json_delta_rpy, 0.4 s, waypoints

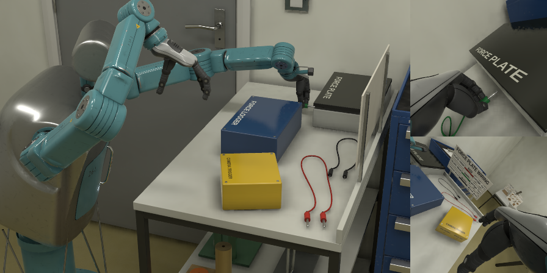R 493 -119 298, 0 0 -100, 100 0 0, 96, tips 15 -12 123, 21 106 124, 4 106 125. L 745 470 42, 14 -3 -99, -18 -98 0, 7, tips 17 -36 124, 22 -58 125, 5 -59 125. Base. Camera 902 -1639 929, -21 88 -43, 98 22 -2

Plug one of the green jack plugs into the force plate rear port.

{"right": {"position": {"x": -0.1, "y": 0.1, "z": 0.1}}, "left": {"position": {"x": 7.5, "y": -1.4, "z": -0.1}, "rotation": {"roll": 0.0, "pitch": -0.1, "yaw": 0.0}, "grip": 0.00, "thumb": {"thumb_x": 3.0, "thumb_y": -26.2, "thumb_z": -11.2}, "index": {"index_x": -2.1, "index_y": 17.5, "index_z": -7.7}, "middle": {"middle_x": 0.0, "middle_y": 8.9, "middle_z": -4.0}}}
